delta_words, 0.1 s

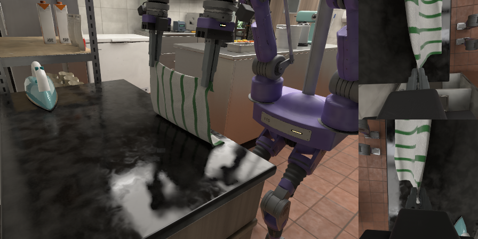R -75 142 741, -6 100 -5, -81 -8 -58, 6. L 73 142 534, -7 100 -5, 81 9 58, 3. Camera 1140, 2 42 91, 100 -4 0

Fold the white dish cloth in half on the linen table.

R right 11 up 15 away 9 tipaway 1 tipright 1 close 2 L right 13 up 15 away 8 tipaway 1 tipright 1 open 1
